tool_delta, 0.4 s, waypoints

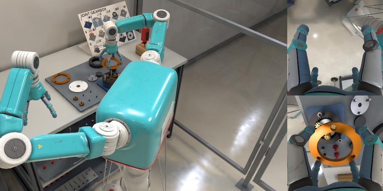R -136 935 1422, 0 100 1, 13 -1 99, 107, tips 0 -60 125, 60 0 124, 0 60 124, -60 0 124. L -351 742 777, 0 100 0, 33 0 94, 126, tips 0 73 123, 73 0 123, 0 -73 123, -73 0 123. Base. Camera 1947, 4 64 77, 100 -6 0

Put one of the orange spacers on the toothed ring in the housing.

R492466522501499495485t500508501i486500501m500486501r514500501 L500500500 B500500500
